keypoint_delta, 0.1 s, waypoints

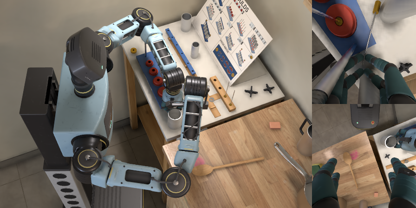R 129 1299 736, 0 100 0, -2 0 100, 112, tips 19 -66 131, 19 66 131, -19 66 131, -19 -66 131. L 74 1515 926, 0 100 0, 99 0 -11, 2, tips 18 9 131, 19 -9 131, -19 -8 131, -19 7 131. Base. Camera 1550, 0 85 53, 100 0 0

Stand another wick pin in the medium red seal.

R500500500500500501500500501 L499495500498500501507500501t500497500i500503499m500501500r500500500 B500500500
